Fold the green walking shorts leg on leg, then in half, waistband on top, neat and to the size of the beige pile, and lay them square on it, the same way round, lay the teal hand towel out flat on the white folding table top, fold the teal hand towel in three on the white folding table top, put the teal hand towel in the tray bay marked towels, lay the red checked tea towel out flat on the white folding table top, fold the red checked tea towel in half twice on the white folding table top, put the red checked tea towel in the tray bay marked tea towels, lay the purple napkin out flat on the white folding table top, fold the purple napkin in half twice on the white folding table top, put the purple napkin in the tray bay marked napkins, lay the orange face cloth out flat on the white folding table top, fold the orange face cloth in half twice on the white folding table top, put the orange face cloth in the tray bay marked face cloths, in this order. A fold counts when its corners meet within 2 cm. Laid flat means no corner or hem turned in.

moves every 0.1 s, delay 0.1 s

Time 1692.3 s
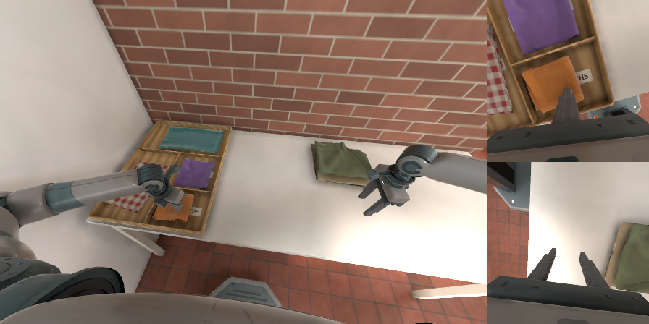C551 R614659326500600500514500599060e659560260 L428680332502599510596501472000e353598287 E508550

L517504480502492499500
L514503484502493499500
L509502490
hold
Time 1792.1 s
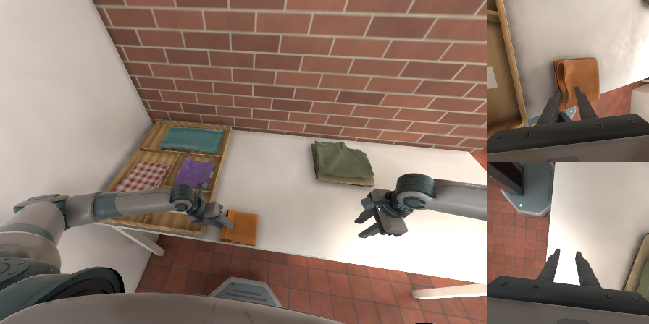C551 R603664305500600500514500599040e661557255 L480688316547588497588453494036e368613295 E508550

L491484500501500522500
L495479500502500524500e539501539
L497475500502500524500e545501543
L500474500502500522500e546500541
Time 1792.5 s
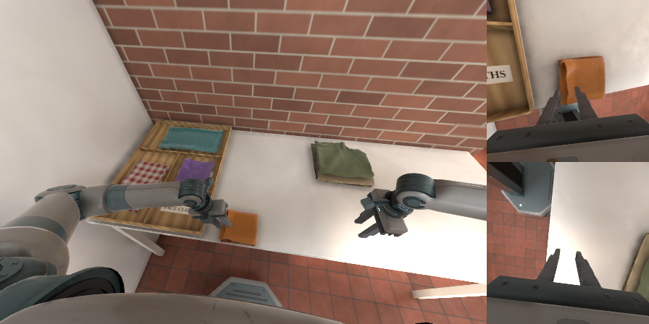C551 R603664305500600500514500599040e660557255 L478683315526596498596474493036e374613303 E508550

L501477500502500518500
L501484499501500512500
hold
hold
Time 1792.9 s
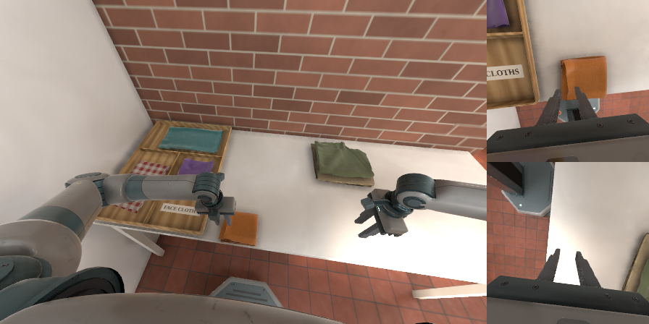C551 R603664305500600500514500599040e660557255 L478677315508600499599492493036e386613314 E508550

hold
hold
hold
L501507495500501500497
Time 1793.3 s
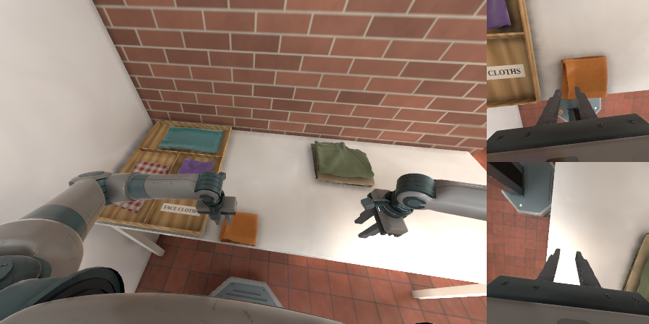C551 R603664305500600500514500599040e660557255 L478676315507600499600493493036e388613315 E508550

L502514491500503499490
L503523485500504499500
L503528483500505498500
L502529483500505498500
